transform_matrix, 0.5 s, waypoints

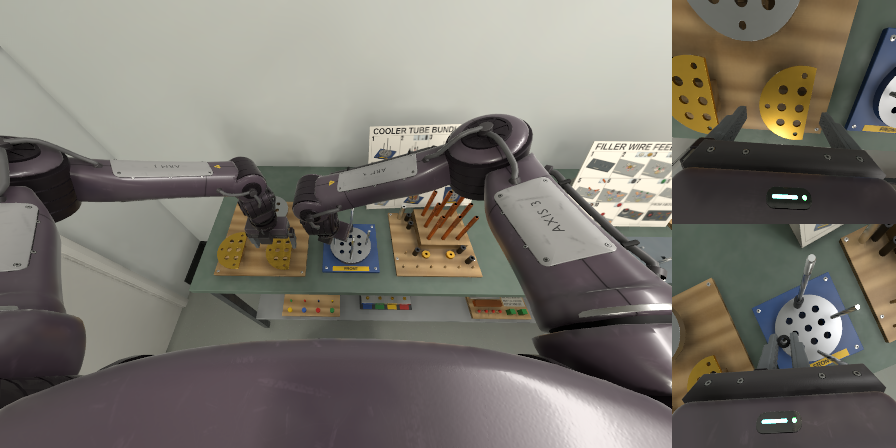R 499 3 962, 41 -16 -90, -36 -93 0, 17. L 470 192 935, 0 -1 -100, -2 -100 1, 106. Base. Head 0 56. Camera 128 2 1562, 55 0 -83, 0 -100 0
right matrix: 0.840 -0.360 0.405 0.499 -0.325 -0.933 -0.156 0.003 0.434 -0.001 -0.901 0.962; gripper: 0.017
left matrix: 1.000 -0.016 -0.002 0.470 -0.016 -1.000 -0.005 0.192 -0.002 0.005 -1.000 0.935; gripper: 0.106
base: 0.000 0.000 0.000
head: -0.002 0.978

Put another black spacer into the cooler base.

right matrix: 0.841 -0.360 0.405 0.499 -0.324 -0.933 -0.156 0.004 0.434 0.000 -0.901 0.950; gripper: 0.010
left matrix: 1.000 -0.015 -0.002 0.470 -0.015 -1.000 -0.006 0.192 -0.002 0.006 -1.000 0.935
